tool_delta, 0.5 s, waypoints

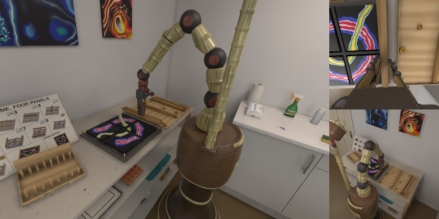R -110 544 1015, 1 100 0, 52 0 86, 23. Base. Camera 1515, 5 45 89, 99 -10 0

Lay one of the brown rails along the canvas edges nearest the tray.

R523512507500501500489 B500500500
